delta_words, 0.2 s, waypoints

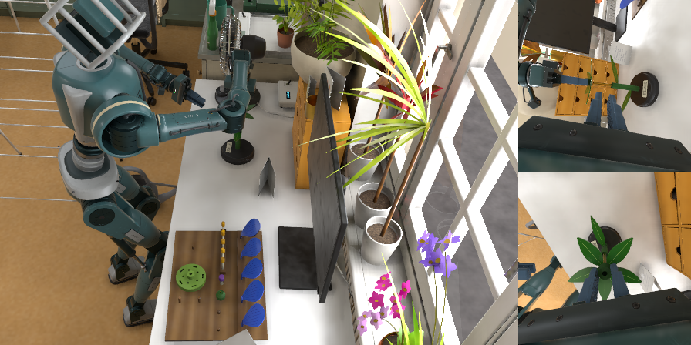R -11 1140 1461, 0 100 0, 99 0 -16, 22. L -158 1165 1511, 84 24 -48, -21 97 12, 11. Base. Camera 2111, 4 71 70, 100 -6 0

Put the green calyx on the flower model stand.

R down 5 away 1 tipaway 0 close 5 B500500500
